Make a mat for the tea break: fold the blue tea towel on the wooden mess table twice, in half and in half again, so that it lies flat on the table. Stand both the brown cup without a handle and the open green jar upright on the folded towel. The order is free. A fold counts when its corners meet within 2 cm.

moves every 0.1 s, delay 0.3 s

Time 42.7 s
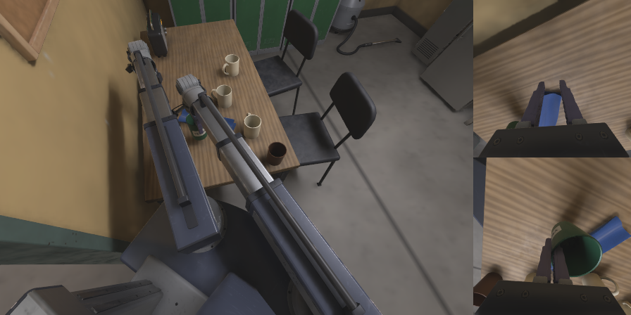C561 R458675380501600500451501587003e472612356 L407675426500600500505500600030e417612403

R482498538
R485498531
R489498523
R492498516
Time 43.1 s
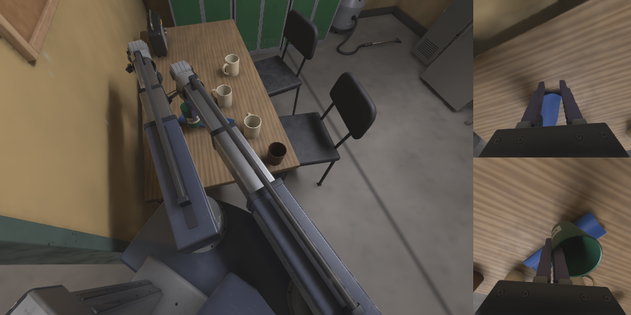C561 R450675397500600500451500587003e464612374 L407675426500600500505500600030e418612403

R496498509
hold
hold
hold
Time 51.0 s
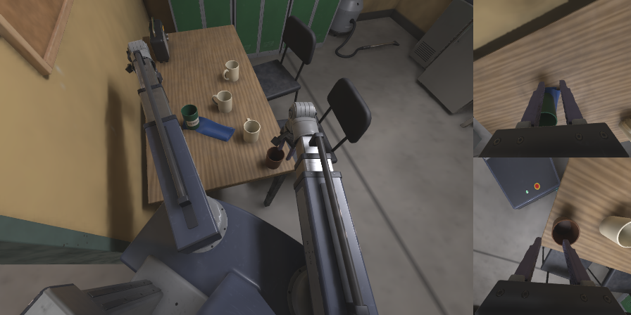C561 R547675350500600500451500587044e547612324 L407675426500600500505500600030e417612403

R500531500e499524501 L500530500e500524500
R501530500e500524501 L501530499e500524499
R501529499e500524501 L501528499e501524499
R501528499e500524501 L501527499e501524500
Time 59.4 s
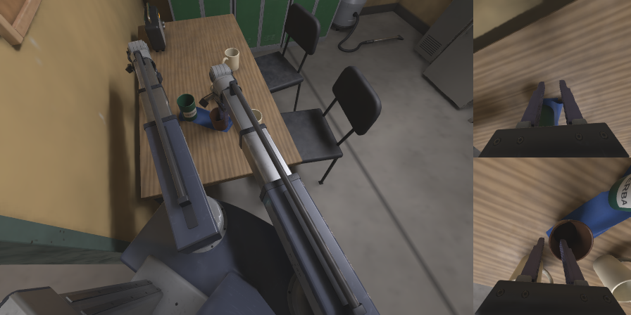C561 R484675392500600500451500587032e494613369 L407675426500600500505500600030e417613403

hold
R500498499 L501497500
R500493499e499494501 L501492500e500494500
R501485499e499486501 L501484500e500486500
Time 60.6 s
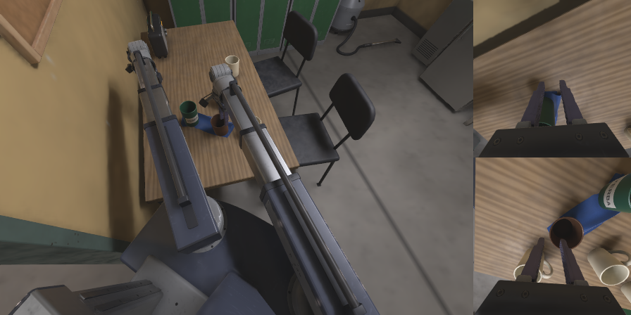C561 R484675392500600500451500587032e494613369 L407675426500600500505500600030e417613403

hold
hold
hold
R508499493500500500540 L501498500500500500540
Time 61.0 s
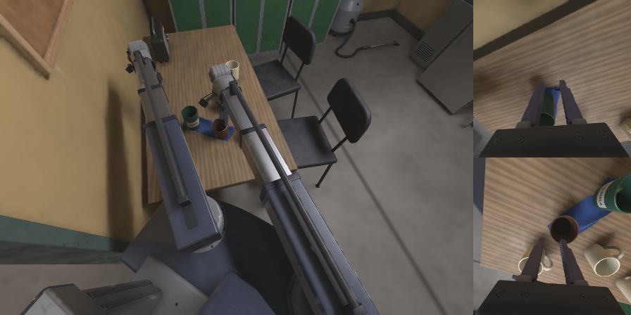C561 R484675392500600500451500587032e494613369 L407675426500600500505500600030e417613403

R516499486500500500540 L501498500500500500540
R527499478500500500540 L501498500500500500540
R533499473500500500540 L501498499500500500540
R537499470500500500540 L500498499500500500540
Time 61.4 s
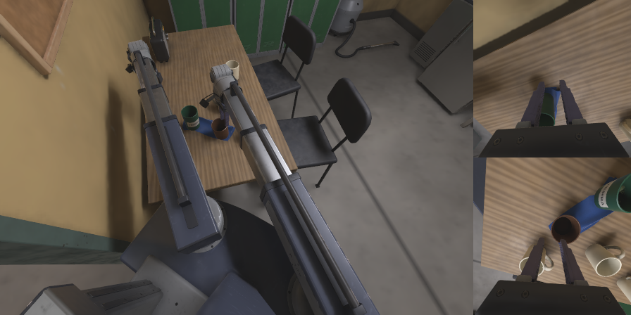C561 R486675391500600500451500587032e494612368 L407675426500600500505500600030e418612403

R535499470500500500540 L500498499500500500540
R530499475500500500540 L500498500500500500540
R522499481 L501498500500500500540
R513499490
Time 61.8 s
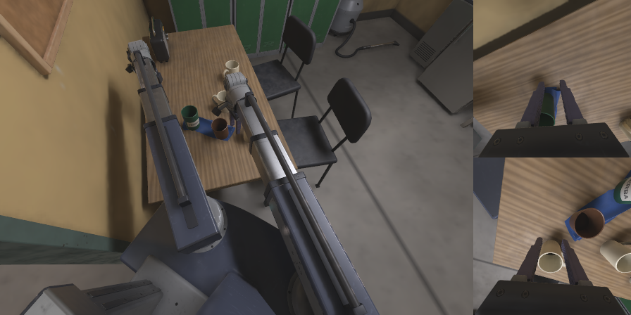C561 R499675380500600500451500587044e505613358 L407675426500600500505500600036e417613403

hold
hold
hold
R500499499
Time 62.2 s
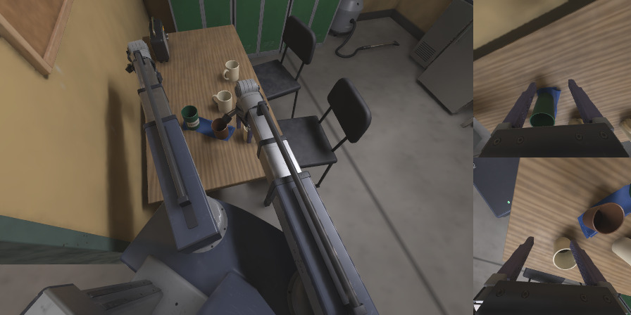C561 R506675374500600500451500587079e513612349 L407675426500600500505500600072e417612403

hold
hold
hold
hold
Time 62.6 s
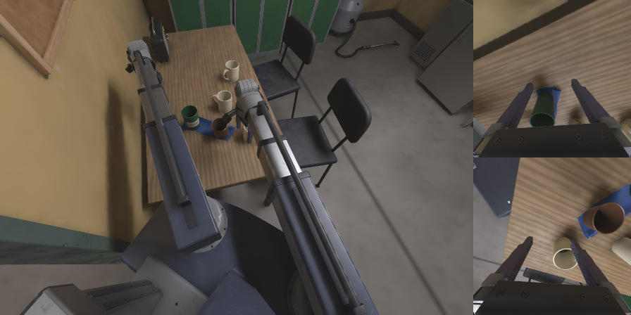C561 R506675374500600500451500587080e513612350 L407675426500600500505500600080e417612403

hold
hold
hold
hold
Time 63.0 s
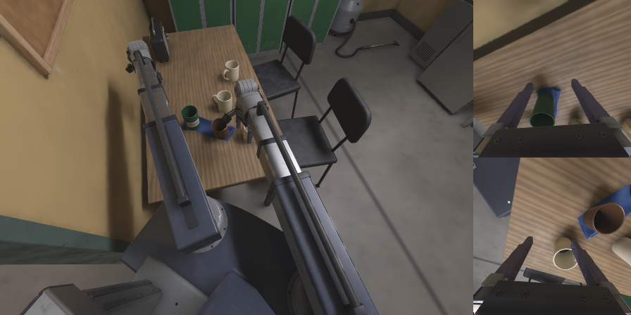C561 R506675374500600500451500587080e513612349 L407675426500600500505500600080e417612403

done
